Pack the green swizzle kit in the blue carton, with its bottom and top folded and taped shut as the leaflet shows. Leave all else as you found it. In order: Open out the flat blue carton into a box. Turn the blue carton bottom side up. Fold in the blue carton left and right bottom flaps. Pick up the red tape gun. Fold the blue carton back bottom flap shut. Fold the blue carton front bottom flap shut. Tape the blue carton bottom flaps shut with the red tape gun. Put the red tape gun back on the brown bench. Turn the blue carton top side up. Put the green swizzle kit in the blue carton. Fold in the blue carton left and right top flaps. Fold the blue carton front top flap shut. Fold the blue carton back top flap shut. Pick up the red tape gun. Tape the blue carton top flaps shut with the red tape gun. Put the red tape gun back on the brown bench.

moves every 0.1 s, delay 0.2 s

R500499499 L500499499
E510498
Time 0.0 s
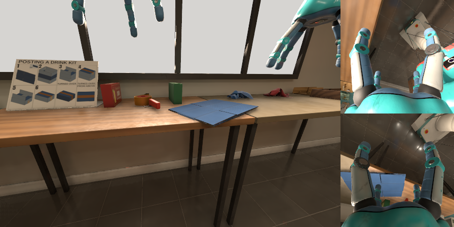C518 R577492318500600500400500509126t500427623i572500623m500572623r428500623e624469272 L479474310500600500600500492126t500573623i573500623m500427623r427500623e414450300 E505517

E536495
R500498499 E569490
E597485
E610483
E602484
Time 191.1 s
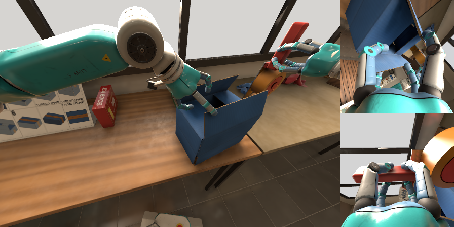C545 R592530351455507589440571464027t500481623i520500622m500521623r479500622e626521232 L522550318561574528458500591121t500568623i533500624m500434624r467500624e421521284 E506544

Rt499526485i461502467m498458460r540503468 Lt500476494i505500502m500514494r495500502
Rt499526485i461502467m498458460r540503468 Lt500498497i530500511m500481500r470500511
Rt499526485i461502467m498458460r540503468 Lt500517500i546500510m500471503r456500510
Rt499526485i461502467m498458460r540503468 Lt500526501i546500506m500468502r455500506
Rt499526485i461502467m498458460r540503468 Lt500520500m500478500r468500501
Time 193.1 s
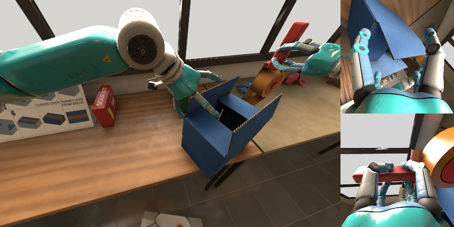C545 R592530351455507589440571464027t500481623i520500622m500521623r479500622e626520232 L522550318561574528458500591126t500573623i573500623m500427623r428500623e421521283 E506544

Rt499526485i461503467m498458460r540503468 L500479499500499501500t500488500i488500500m500512500r512500500
Rt499526485i461503467m498458460r540503468 L500478500498497502500t500490500i489500500m500511500r511500500
Rt499526485i461503468m498458460r540503469 L500483500496495503500t500493500i489500500m500511500r511500500
Rt499526485i461503468m498458460r540503469 L501487500495493503500t500495500i489500500m500511500r512500500
Rt499526485i461503468m497458460r540503469 L502490500495492504500t500495500i489500500m500511500r511500500
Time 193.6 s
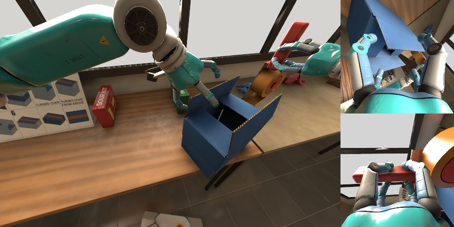C545 R592530351455507589440571464027t500481623i520500622m500521623r479500623e626520232 L522543318559576528455501590105t500559623i559500623m500441624r441500623e422518286 E506544

Rt499526485i461503467m497458460r540503468 L502493501494490505500t500494500i489500500m500511500r511500500
Rt499526485i461503467m497458460r540503468 L502496501493489506500t500493500i489500500m500511500r512500500
Rt499526485i461503468m497458460r540503468 L502497501493488506500t500492500i488500500m500511500r512500500
Rt499526485i461503468m497458460r540503468 L501498501493488506500t500491500i488500500m500512500r512500500
Rt499526485i461503468m497458460r540503468 L501498501492488506500t500491500i488500500m500512500r512500500
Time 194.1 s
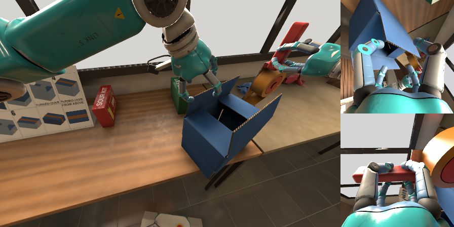C545 R592530351455507589440571464027t500481623i520500622m500521623r479500623e626520232 L523541319547584528440507580079t500550624i542500624m500457624r458500623e429516288 E506544

Rt499526485i461503468m497458460r540503468 L502498501492489506500t500489500i488500500m500513500r511500500
Rt499526485i461503468m497458460r540503468 L502498502493489506500t500488500i494500500m500506500r506500500
Rt499526485i461503468m497458460r540503468 L501497502493488506500t500487500i495500500m500505500r504500500
Rt499526485i461503468m497458460r540503468 L501497502492488506500t500497499i494500498m500506498r505500498
Rt499526485i461503468m497458460r540503468 L502498502492488506500t500489496i481500493m500519493r519500493
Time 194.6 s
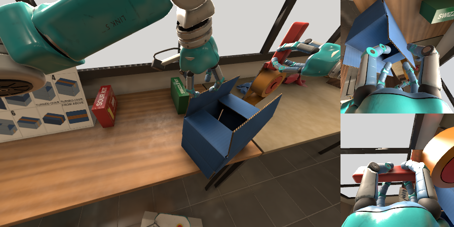C545 R592530351455507589440571464027t500481623i520500622m500521623r479500623e626520232 L524541320531592524423509564048t500533624i527500624m500472624r473500623e439513290 E506544

Rt499526485i461503468m497458460r540503468 L502498502493488506500t500497499i497500499m500503499r503500499
Rt499526485i462503468m497458460r540503468 L502498503493488506500t500489497i490500496m500510496r510500496
Rt499526485i462503468m497458460r540503468 L501498502492489506500t500502502i508500503m500492503r492500503
Rt499526485i462503468m497458460r540503468 L501498501492489506500t500502502i508500503m500492503r492500503
Rt499526485i462503468m497458460r540503468 L501498502493488506500
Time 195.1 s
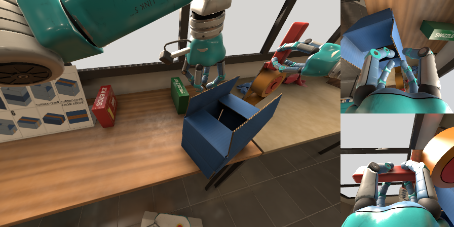C545 R592530351455507589440571464027t500481623i520500622m500521623r479500623e626520232 L524541322517597516411508546028t500524621i517500620m500483621r483500620e448508291 E506544

Rt499526485i462503468m497458460r540503468 L501498502493488506500
Rt499526485i462503468m497458460r540503468 L501498502493488506500
Rt499526485i462503468m497458460r540503468 L502498502493489506500i501500500
Rt499526485i462503468m497458460r540503468 L501498502495492504500
Rt499526485i462503468m497458460r540503468
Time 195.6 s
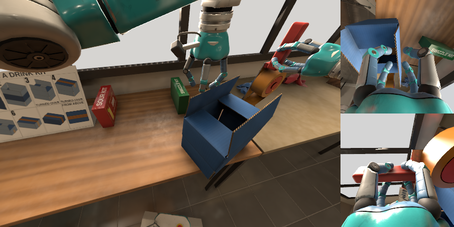C545 R592530351455507589440571464027t500481623i520500622m500521623r479500623e626520232 L525541324503600503403502522037t500526623i524500623m500475623r475500623e458503291 E506544

Rt499526485i462503468m497458460r540503468
Rt499526485i462503468m497458460r540503468
Rt499526485i462503467m497458459r540503468
Rt499525485i462503467m497458459r540503468
Rt499525485i462503468m497458460r540503468 L500500498
Rt499526485i462503468m497458460r540503468 L499506497
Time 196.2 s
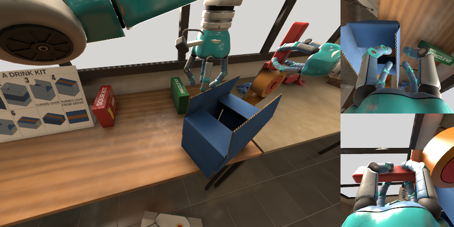C545 R592530351455507589440571464027t500481623i520500622m500521623r479500623e626520232 L525541324500600500402500517037t500526623i525500623m500475623r475500623e461500291 E506544

Ri462503468m497458460r540503469 L499512496
Ri462503468m497458460r540503469 L500516495
Rt499525485i462503468m497458460r540503468 L500517495
Rt499525485i462503468m497458460r540503468 L500515495
Rt499525485i462503468m497458460r540503468 L501511495
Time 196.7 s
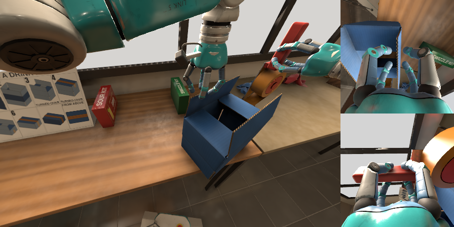C545 R592530351455507589440571464027t500481623i520500622m500521623r479500623e626520232 L525547323500600500402500517037t500526623i525500623m500475623r475500623e461503290 E506544

Ri462503468m497458460r540503469 L500505496
Rt499525485i462503468m497458459r540503468
Rt499525485i462503468m497458459r540503468
Rt499525485i462503468m497458459r540503468 L500498499
Rt499525485i462503468m497458459r540503468 Lt500494500i495500500m500506500r505500500
Rt499525485i462503468m497458459r540503468
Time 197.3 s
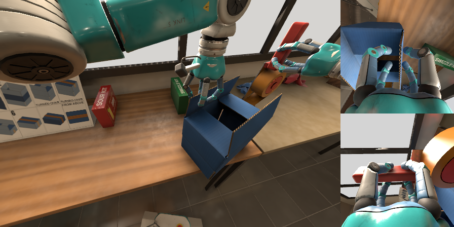C545 R592530351455507589440571464027t500480623i520500622m500521623r479500623e626520232 L525552322500600500402500517037t500526623i525500623m500475623r475500623e460505289 E506544

Rt499525485i462503468m497458459r540503468 Lt500494500i495500500m500506500r505500500
Rt499525485i462503468m497458459r540503468 Lt500494500i494500500m500506500r506500500
Rt499525485i462503468m497458459r540503468 Lt500494500i495500500m500506500r506500500
Rt499525485i462503468m497458459r540503468 Lt500494500i494500500m500506500r506500500
Rt499525485i462503468m497458459r540503468 Lt500494500i494500500m500506500r506500500
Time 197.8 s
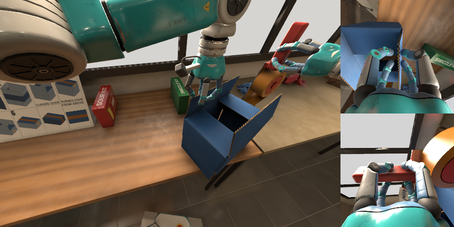C545 R592530351455507589440571464027t500480623i520500622m500521623r479500623e626520232 L525552322500600500402500517022t500518624i519500623m500482624r481500624e460505289 E506544

Rt499525485i462503468m497458459r540503468 Lt500494499i494500499m500506499r506500499
Rt499525485i462503468m497458459r540503468 Lt500494499i494500499m500507499r506500499
Rt499525485i462503468m497458459r540503468 Lt500494500i494500500m500506500r506500500
Rt499525485i462503468m497458459r540503468 Lt500499500i499500500m500501500r502500500
Rt499525485i462503468m497458459r540503468 L498498501t500493495i490500494m500510493r510500494
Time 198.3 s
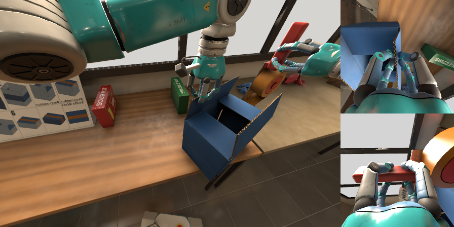C545 R592530351455507589440571464027t500480623i520500622m500521623r479500623e626520232 L525552322500600500402500517007t500510623i512500623m500489623r488500623e460505289 E506544

Rt499525485i462503468m497458459r540503468 L496499503500501500500t500486490i480500486m500521485r520500486
Rt499525485i462503468m497458459r540503468 L495498505500502500500t500481486i473500479m500528478r526500479
Rt499525485i462503468m497458459r540503468 L495497506500502500500i475500481m500526480r526500481
Rt499525485i462503468m497458459r540503468 L494497507500503500500r525500481
Rt499525485i462503468m497458459r540503468 L494498508500503500500t500483489i476500482
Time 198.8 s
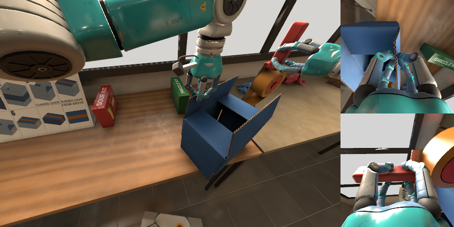C545 R592530351455507589440571464027t500480623i520500622m500521623r479500623e626520232 L524552323500600500402500519001t500507622i509500622m500492622r491500622e460505289 E506544

Rt499525485i462503468m497458459r540503468 L493498509500503500500m500525481
Rt499525485i462503468m497458459r540503468 L492498509500503500500
Rt499525485i462503468m497458459r540503468 L492498509500503500500
Rt499525485i462503468m497458459r540503468 L493497509500503500500
Rt499525485i462503468m497458459r540503468 L493497508500503500500
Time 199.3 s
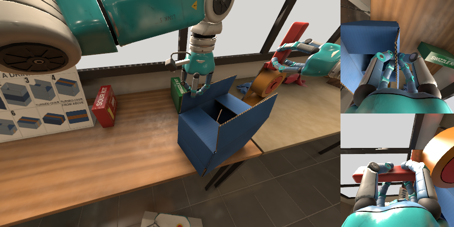C545 R592530351455507589440571464027t500480623i520500622m500521623r479500623e626520232 L520552329500600500403500525001t500507622i508500622m500492622r491500622e458503291 E506544

Rt499525485i462503468m497458459r540503468 L493498508500503500500
Rt499525485i462503468m497458459r540503468 L494498507500503500500
Rt499525485i462503468m497458459r540503468 L495497506500503500500
Rt499525485i462503468m497458459r540503468 L495497505500502500500
Rt499525485i462503468m497458459r540503468 L496498504500502500500
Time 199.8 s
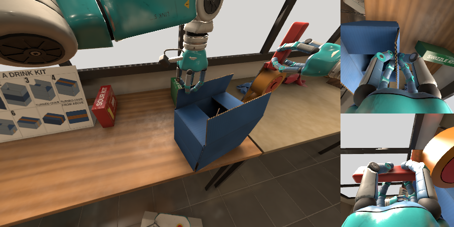C545 R592530351455507589440571464027t500480623i520500622m500521623r479500623e626520232 L517552333500600500405500530001t500507622i508500622m500492622r491500622e457502292 E506544

Rt499525485i462503468m497458459r540503468 L497498502
Rt499525485i462503468m497458459r540503468
Rt499525485i462503468m497458459r540503468
Rt499525485i462503468m497458459r540503468
Rt499525485i462503468m497458459r540503468
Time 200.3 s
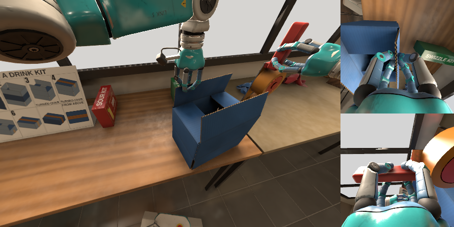C545 R592530351455507589440571464027t500480623i520500622m500521623r479500623e626520232 L515552335500600500405500533001t500507622i508500622m500492622r491500622e456501293 E506544

Rt499525485i462503468m497458459r540503468
Rt499525485i462503468m497458459r540503468
Rt499525485i462503468m497458459r540503468 L499498498
Rt499525485i462503468m497458459r540503468
Rt499525485i462503468m497458459r540503468
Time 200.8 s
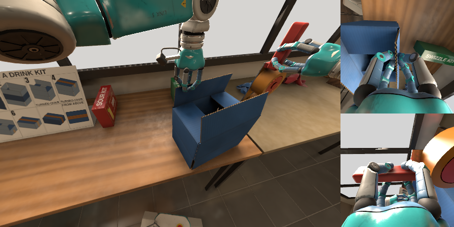C545 R592530351455507589440571464027t500480623i520500622m500521623r479500623e626520232 L515552335500600500405500533001t500507622i508500622m500492622r491500622e456501293 E506544

Rt499525485i462503468m497458459r540503468
Rt499525485i462503468m497458459r540503468
Rt499525485i462503468m497458459r540503468 Lt500490494i485500491m500516490r516500490
Rt499525485i462503468m497458459r540503468 Lt500498499i497500499m500503499r503500499
Rt499525485i462503468m497458459r540503468 Lt500501500i501500500m500499500r499500500
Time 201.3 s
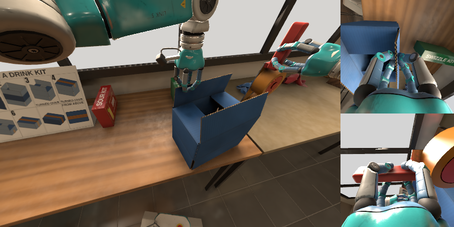C545 R592530351455507589440571464027t500480623i520500622m500521623r479500623e626520232 L515552335500600500405500533002t500507622i508500622m500492622r491500622e456501293 E506544

Rt499525485i462503468m497458459r540503468 Lt500502500i502500500m500498500r497500500
Rt499525485i462503468m497458459r540503468 Lt500503499i503500499m500497499r497500499
Rt499525485i462503468m497458459r540503468 Lt500506500i505500500m500494500r494500500
Rt499525485i462503468m497458459r540503468 Lt500507500i507500500m500493500r493500500
Rt499525485i462503468m497458459r540503468 Li505500501r495500501
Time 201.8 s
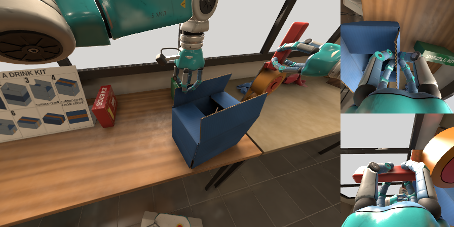C545 R592530351455507589440571464027t500480623i520500622m500521623r479500623e626520232 L515552335500600500405500533009t500511622i512500622m500489622r488500622e456501293 E506544

Rt499525485i462503468m497458459r540503468 Lr498500501
Rt499525485i462503468m497458459r540503468 Lt500501501
Rt499525485i462503468m497458459r540503468 L500495498
Rt499525485i462503468m497458459r540503468 L500488499
Rt499525485i462503468m497458459r540503468 L500482500
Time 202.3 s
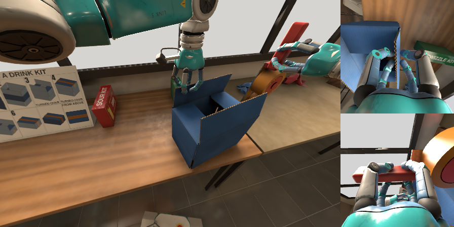C545 R592530351455507589440571464027t500480623i520500622m500521623r479500623e626520232 L515552335500600500405500533021t500518623i517500623m500483623r483500623e456501293 E506544

Rt499525485i462503468m497458459r540503468 L499480499
Rt499525485i462503468m497458459r540503468 L499482499
Rt499525485i462503468m497458459r540503468
Rt499525485i462503468m497458459r540503468
Rt499525485i462503468m497458459r540503468
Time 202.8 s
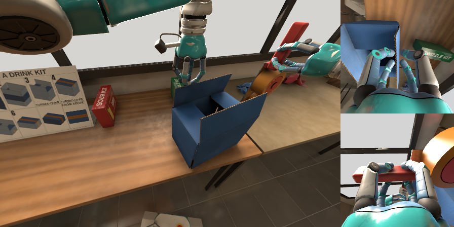C545 R592530351455507589440571464027t500480623i520500622m500521623r479500623e626520232 L515544335500600500405500532022t500518623i517500623m500482623r483500623e455498295 E506544

Rt499525485i462503468m497458459r540503468 L500498498
Rt499525485i462503468m497458459r540503468 Lt500494500i496500500m500504500r505500500
Rt499525486i462503468m497458459r540503468
Rt499525486i462503468m497458459r540503468 Lt500494499i495500500m500504500r505500500
Rt499525485i462503468m497458459r540503468 Lt500494500i495500500m500504500r506500500
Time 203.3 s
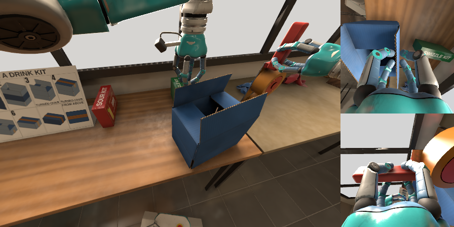C545 R592530351455507589440571464027t500480623i520500622m500521623r479500623e626520232 L515544335500600500405500532017t500515624i516500623m500484623r485500623e455498295 E506544

Rt499525485i462503468m497458459r540503468 Lt500495500i495500500m500504500r505500500
Rt499525485i462503468m497458459r540503468 Lt500495500i495500500m500504500r506500500
Rt499525486i462503469m497458459r540503469 Lt500495500i495500500m500505500r506500500
Rt499525486i462503469m497458459r540503469 Lt500495499i495500499m500505500r506500499
Rt499525486i462503469m497458459r540503469 L500499497t500496499i494500500m500505500
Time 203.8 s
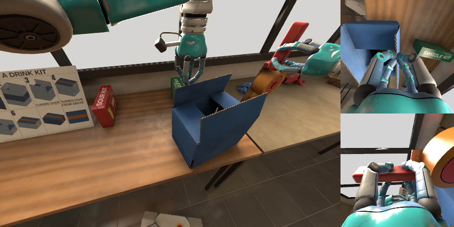C545 R592530351455507589440571464027t500480623i520500622m500521623r479500623e626520232 L515544335500600500405500532004t500507624i510500624m500489623r491500624e455498295 E506544

Rt499525485i462503468m497458459r540503468 L500501493i494500499m500506500
Rt499525485i462503468m497458459r540503468 L500503491t500495497i494500497m500505497r508500496
Rt499525485i462503468m497458459r540503468 L500503494t500484491i480500487m500518488r522500487
Rt499525486i462503469m497458459r540503469 L500503498t500474482i467500472m500531473r535500471
Rt499525486i462503469m497458459r540503469 L499505499t500467471i460500456m500539458r543500454
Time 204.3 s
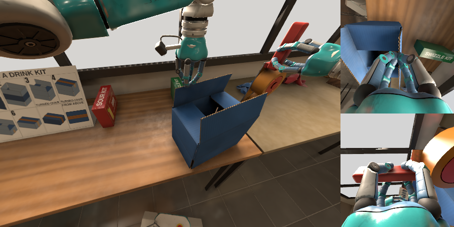C545 R592530351455507589440571464027t500480623i520500622m500521623r479500623e626520232 L516545333500600500405500533000t500506624i507500625m500493624r493500625e455499294 E506544

Rt499525485i462503468m497458459r540503468 L499505499
Rt499525485i462503468m497458459r540503468 Lm500537460
Rt499525485i462503468m497458459r540503468
Rt499525486i462503469m497458459r540503469
Rt499525486i462503469m497458459r540503469
Rt499525486i462503469m497458459r540503469 L498503499
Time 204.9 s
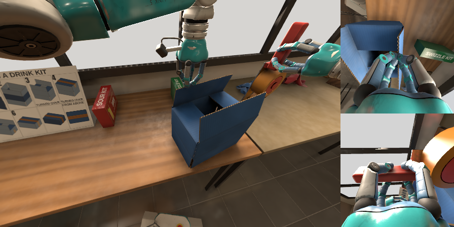C545 R592530351455507589440571464027t500480623i520500622m500521623r479500623e626521232 L516546333500600500406500533000t500504624i506500623m500495622r495500624e455500294 E506544

Rt499525485i462503468m497458459r540503468 L498498499
Rt499525485i462503468m497458459r540503468 L497495500
Rt499525486i462503469m497458459r540503469 L496495503
Rt499525486i462503469m497458459r540503469 L497497504
Rt499525486i462503469m497458459r540503469 L498502502
Rt499525485i462503468m497458459r540503468 L500504499
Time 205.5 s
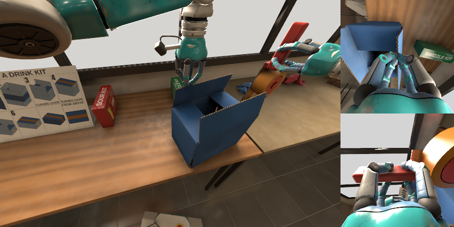C545 R592530351455507589440571464027t500480623i520500622m500521623r479500623e626520231 L515545333500600500405500533000t500504624i506500623m500495622r495500624e454499294 E506544

Rt499525485i462503468m497458459r540503468 L502503495
Rt499525486i462503469m497458459r540503468 L504502492i461500458
Rt499525486i462503469m497458459r540503469 L504503491
Rt499525486i462503469m497458459r540503469 L505504490
Rt499525486i462503469m497458459r540503469 L505505489
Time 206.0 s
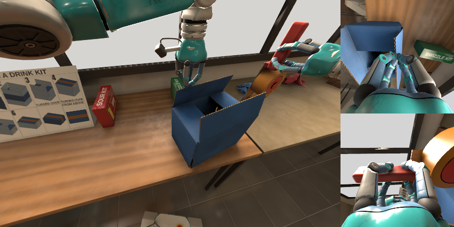C545 R592530351455507589440571464027t500480623i520500622m500521623r479500623e626521232 L515546334500600500405500533000t500504624i505500623m500495622r495500624e455500294 E506544

Rt499525486i462503469m497458459r540503468 L505505488
Rt499525486i462503469m497458459r540503468 L505506488
Rt499525486i462503469m497458459r540503469 L505507488
Rt499525486i462503469m497458459r540503469 L505507488
Rt499525486i462503469m497458459r540503469 L505508488
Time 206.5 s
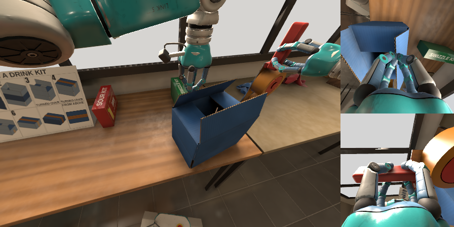C545 R592530351455507589440571464027t500480623i520500622m500521623r479500623e626520232 L518548328500600500405500533000t500504624i505500623m500495622r495500624e455502293 E506544

Rt499525486i462503469m497458459r540503469 L504509489
Rt499525486i462503469m497458459r540503469 L503508492
Rt499525486i462503469m497458459r540503469
Rt499525485i462503469m497458459r540503468 L500502497
Rt499525485i462503469m497458459r540503468
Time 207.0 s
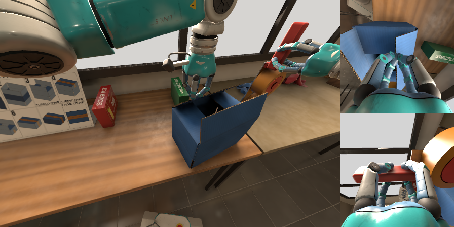C545 R592530351455507589440571464027t500480623i520500622m500521623r479500623e626521232 L520552324500600500405500533000t500504624i505500623m500495622r495500624e456505291 E506544

Rt499525486i462503469m497458459r540503468
Rt499525486i462503469m497458459r540503468
Rt499525486i462503469m497458459r540503469 L500504496498500499500
Rt499525485i462503469m497458459r540503468 L502508493496500498500
Rt499525485i462503469m497458459r540503468 L502512492494500497500
Rt499525485i462503469m497458459r540503468 L502513492493500497500
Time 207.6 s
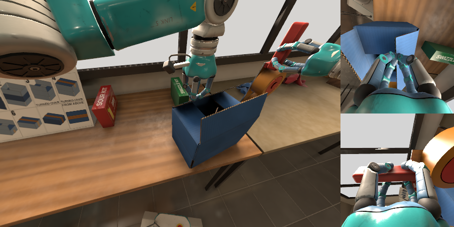C545 R592530351455507589440571464027t500480623i520500622m500521623r479500623e626520232 L520552323501600499405501533000t500504624i505500623m500495622r495500624e456506291 E506544

Rt499525486i462503469m497458459r540503468 L502514493493500497500
Rt499525486i462503469m497458459r540503468 L502515493494500497500
Rt499525485i462503469m497458459r540503468 L501515494494500497500r541500455
Rt499525485i462503469m497458459r540503468 L501515496495500498500
Rt499525485i462503469m497458459r540503468 L500516497496500499500
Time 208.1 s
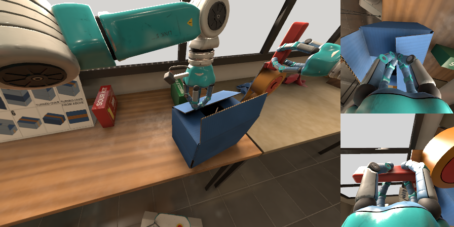C545 R592530351455507589440571464027t500480623i520500622m500521623r479500623e626520232 L522559320506599488406510532000t500504624i505500623m500495622r495500624e457508289 E506544

Rt499525486i462503469m497458459r540503468 L500516497497500499500
Rt499525486i462503469m497458459r540503468 L499513498
Rt499525485i462503469m497458459r540503468
Rt499525485i462503469m497458459r540503468 L499502498
Rt499525485i462503469m497458459r540503468
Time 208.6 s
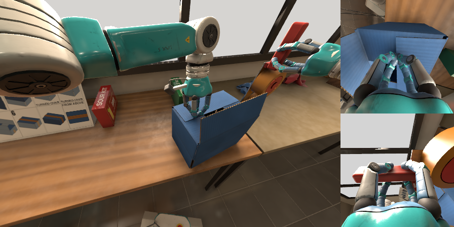C545 R592530351455507589440571464027t500480623i520500622m500521623r479500623e626520232 L523566319509598481406515531000t500504624i505500623m500495622r495500624e458509287 E506544

Rt499525485i462503469m497458459r540503468
Rt499525485i462503469m497458459r540503468 L499497499
Rt499525486i462503469m497458459r540503468 L500488499501499501500
Rt499525486i462503469m497458459r540503468 L499480501504499502500e497499502
Rt499525485i462503469m497458459r540503468 L497477503506500503500
Rt499525485i462503469m497458459r540503468 L495477505508500504500
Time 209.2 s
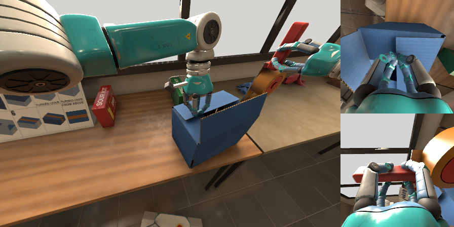C545 R592530351455507589440571464027t500480623i520500622m500521623r479500623e626520232 L523565319509598482406514531000t500504624i505500623m500495622r495500624e458509287 E506544

Rt499525485i462503469m497458459r540503468 L494477507509500504500
Rt499525486i462503469m497458459r540503468 L494477509508500504500
Rt499525486i462503469m497458459r540503468 L493478512507500503500
Rt499525485i462503469m497458459r540503468 L492481514505500502500
Rt499525485i462503469m497458459r540503468 L493484515
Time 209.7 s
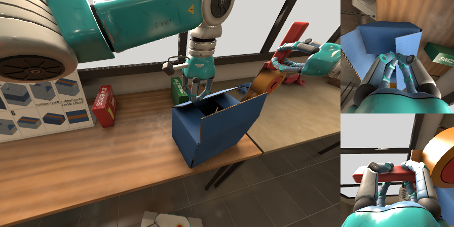C545 R592530351455507589440571464027t500480623i520500622m500521623r479500623e626520232 L520553323502600496405503532000t500504624i505500623m500495622r495500624e456506290 E506544

Rt499525485i462503469m497458459r540503468 L496484507
Rt499525486i462503469m497458459r540503468 L502482493
Rt499525486i462503469m497458459r540503468 L507484483
Rt499525485i462503469m497458459r540503468 L510488479
Rt499525485i462503469m497458459r540503468 L511493477e504499499
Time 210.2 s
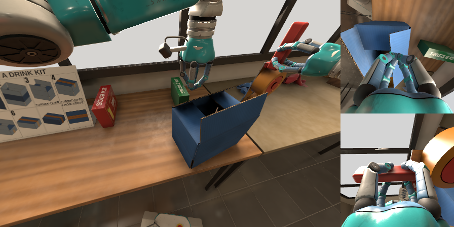C545 R592530351455507589440571464027t500480623i520500622m500521623r479500623e626520231 L519544326501600500405500532000t500504624i505500623m500495622r495500624e455502293 E506544

Rt499525485i462503469m497458459r540503468 L512496476
Rt499525486i462503469m497458459r540503468 L512497475
Rt499525486i462503469m497458459r540503468 L512498474
Rt499525485i462503469m497458459r540503468 L512498474
Rt499525485i462503469m497458459r540503468 L511499474
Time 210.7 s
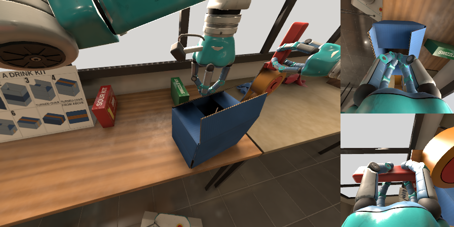C545 R592530351455507589440571464027t500480623i520500622m500521623r479500623e626521232 L525542314500600500405500532000t500504624i505500623m500495622r495500624e457503292 E506544

Rt499525485i462503469m497458459r540503468 L510501475
Rt499525486i462503469m497458459r540503468 L509503477
Rt499525486i462503469m497458459r540503468 L507503482
Rt499525485i462503469m497458459r540503468
Rt499525485i462503469m497458459r540503468
